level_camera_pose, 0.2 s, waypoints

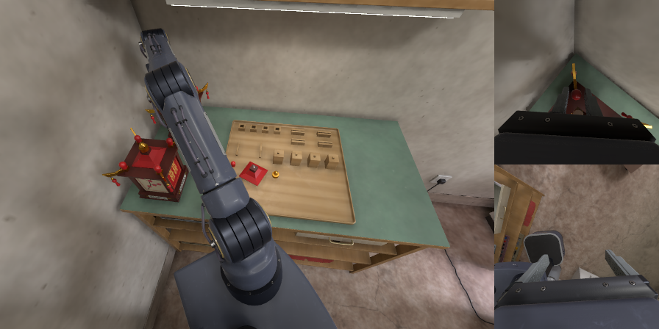R 545 375 -307, 0 100 0, 47 0 -88, 110. L -322 520 763, -17 92 35, 89 -1 45, 30. Base. Head 62 55. Camera 723, 0 82 57, 100 0 0
R636594173500600500547500412110 L420630441483592535589499545030 B500500500 E500500

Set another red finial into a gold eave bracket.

L420630441483592535589499545036
